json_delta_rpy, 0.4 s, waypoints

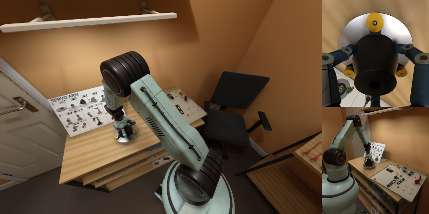R 485 30 859, 1 0 -100, -2 100 0, 88, tips 0 -51 146, 45 25 146, -46 27 147. Base. Head -48 48. Camera 24 151 1553, 45 -50 -74, -74 -67 0

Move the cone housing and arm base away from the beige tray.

{"arm": {"position": {"x": 0.3, "y": 8.3, "z": -8.5}, "rotation": {"roll": 0.0, "pitch": 0.1, "yaw": 5.0}, "grip": 0.52, "thumb": {"thumb_x": 0.0, "thumb_y": 30.8, "thumb_z": -6.6}, "index": {"index_x": -40.8, "index_y": -22.8, "index_z": -14.7}, "middle": {"middle_x": 41.3, "middle_y": -23.4, "middle_z": -13.8}}}
